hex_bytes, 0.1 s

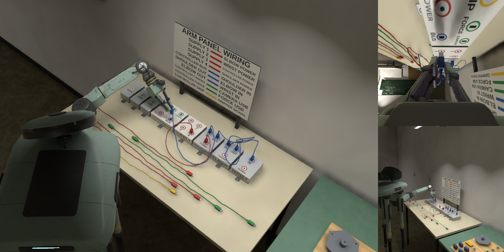R -23 1450 1430, 59 64 -49, 64 0 77, 15. Base. Camera 1586, 4 74 67, 100 -6 0

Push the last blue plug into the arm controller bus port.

80F802807800800800FF4800800800
